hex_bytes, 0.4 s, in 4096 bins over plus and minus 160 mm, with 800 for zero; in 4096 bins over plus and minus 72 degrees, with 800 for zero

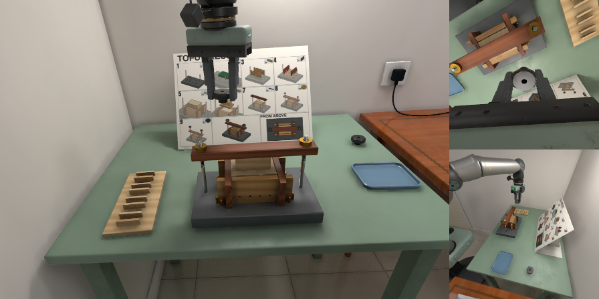R -14 158 497, -1 100 -1, -94 0 34, 35. Base. Camera 1156, -3 50 87, 100 6 0

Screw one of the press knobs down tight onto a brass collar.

9D08F18198077FB659C03800800800
